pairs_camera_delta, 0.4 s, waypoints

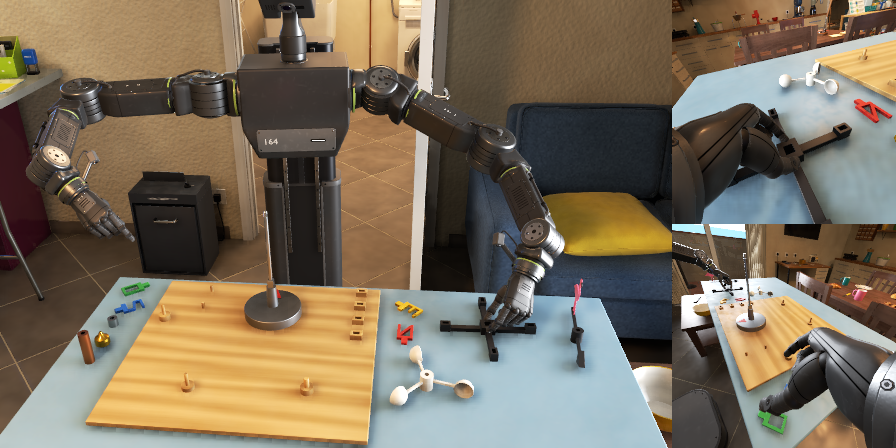R -455 13 1358, 49 59 64, 53 39 -76, 44, tips 13 1 104, 13 78 105, 6 36 62, -8 34 55, -18 33 49. L 311 199 1274, -52 74 44, 9 -46 88, 14, tips 13 -22 104, 13 -58 105, 5 -38 52, -8 -36 47, -18 -35 43. Base. Camera 797, -2 -88 -47

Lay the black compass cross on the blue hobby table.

R: position x=+0 y=+0 z=+0 rotation rx=+0.1 ry=-0.1 rz=+0.1 grip=-1 thumb thumb_x=+0 thumb_y=+0 thumb_z=+0 index index_x=+0 index_y=+0 index_z=+0 middle middle_x=+0 middle_y=+0 middle_z=+0 ring ring_x=+0 ring_y=+0 ring_z=+0 little little_x=+0 little_y=+0 little_z=-1 | L: position x=-1 y=+2 z=+1 rotation rx=+0.1 ry=+0.0 rz=-0.1 grip=+5 thumb thumb_x=+0 thumb_y=+4 thumb_z=+0 index index_x=+0 index_y=-4 index_z=+0 middle middle_x=+0 middle_y=+0 middle_z=+0 ring ring_x=+0 ring_y=+0 ring_z=+0 little little_x=+0 little_y=+0 little_z=+0 | base forward=+0 left=+0 turn_left=+0.0
